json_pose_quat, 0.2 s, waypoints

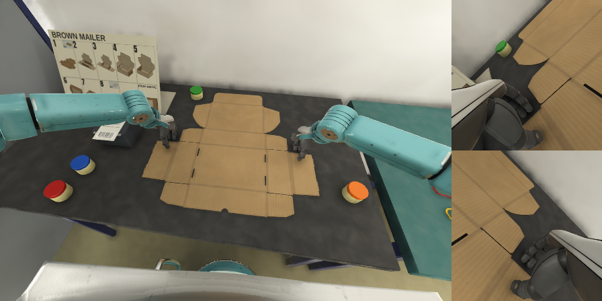R 526 -229 839, -20 1 -98, 98 -5 -20, 36, tips 15 21 124, 21 72 125, 4 73 125. L 548 241 839, -20 0 -98, -98 5 20, 36, tips 15 -21 124, 21 -72 125, 4 -72 125. Base. Head 4 54. Camera 135 5 1367, 58 4 -81, 7 -100 0
{"right": {"position": [0.526, -0.229, 0.839], "rotation": [0.073, -0.722, -0.685, 0.067], "gripper": 0.036, "thumb": [0.015, 0.021, 0.124], "index": [0.021, 0.072, 0.125], "middle": [0.004, 0.073, 0.125]}, "left": {"position": [0.548, 0.241, 0.839], "rotation": [0.072, 0.686, -0.720, -0.071], "gripper": 0.036, "thumb": [0.015, -0.021, 0.124], "index": [0.021, -0.072, 0.125], "middle": [0.004, -0.072, 0.125]}, "base": [0.000, 0.000, 0.000], "head": [0.067, 0.945]}

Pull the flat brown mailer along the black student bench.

{"right": {"position": [0.470, -0.226, 0.837], "rotation": [0.071, -0.720, -0.687, 0.067], "index": [0.021, 0.073, 0.125]}, "left": {"position": [0.490, 0.245, 0.838], "rotation": [0.076, 0.686, -0.719, -0.076], "gripper": 0.037, "thumb": [0.015, -0.021, 0.125]}}
